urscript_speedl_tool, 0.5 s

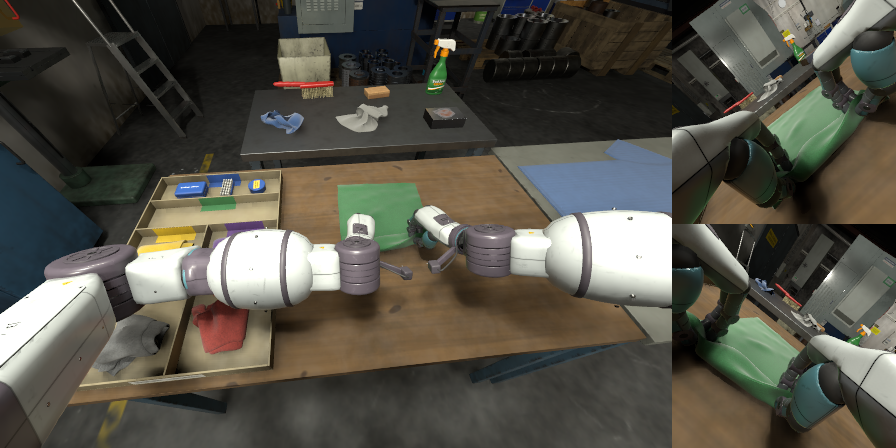R 232 581 430, -3 96 28, -27 -28 92, 1, tips 24 51 150, 30 73 154, 6 70 153. L 63 581 404, -3 96 28, -8 27 -96, 9, tips 22 -42 154, 30 -72 155, 6 -71 155. Base. Head -6 50. Camera 1407, 0 77 64, 100 0 0

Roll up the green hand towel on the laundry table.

speedl(in_tool([0.000, 0.000, -0.002, -0.06, -0.02, 0.00]), a=5) # right
rq_move(255) # right
set_thumb([0.000, 0.005, -0.001]) # right
set_index([0.000, -0.004, -0.001]) # right
set_middle([-0.001, -0.004, -0.001]) # right
speedl(in_tool([-0.001, -0.001, -0.002, 0.06, -0.01, 0.00]), a=5) # left
rq_move(255) # left
set_thumb([-0.001, -0.003, -0.001]) # left
set_index([0.000, 0.007, 0.001]) # left
set_middle([0.000, 0.014, -0.001]) # left
set_base([0.000, 0.000, 0.000])
set_head([0.00, 0.00])
